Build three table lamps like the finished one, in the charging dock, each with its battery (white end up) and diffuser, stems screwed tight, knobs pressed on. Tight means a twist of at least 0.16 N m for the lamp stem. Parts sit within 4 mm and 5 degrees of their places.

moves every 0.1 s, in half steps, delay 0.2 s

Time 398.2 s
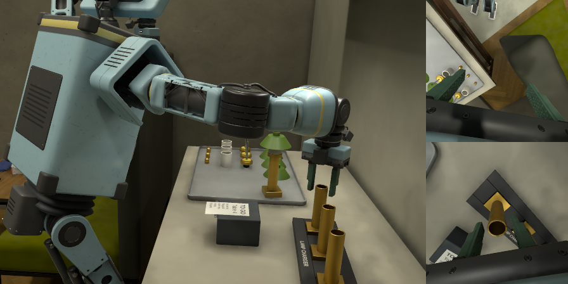C516 R576603511499600499586501449048e519540462 L440540666500600500436500577110e363476671

R500500500500472500500
hold
hold
hold
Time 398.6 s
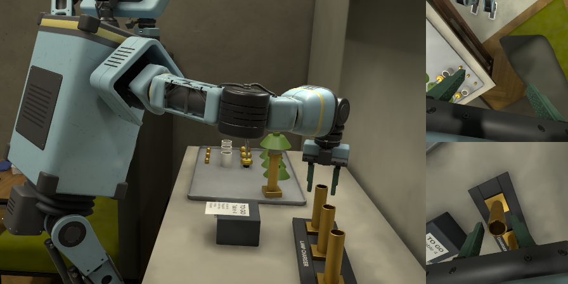C516 R576602511499600499596500471048e519540462 L440540666500600500436500577110e363476671

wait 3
R502500501500500500496
hold
R500500500500500500496
hold
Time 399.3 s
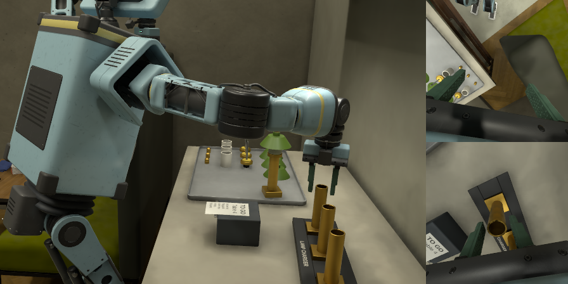C516 R577603511499600499596501471044e519540462 L440540666500600500436500577110e363476671

R500500500500500500496
R500500500
R500500500500500500496
hold
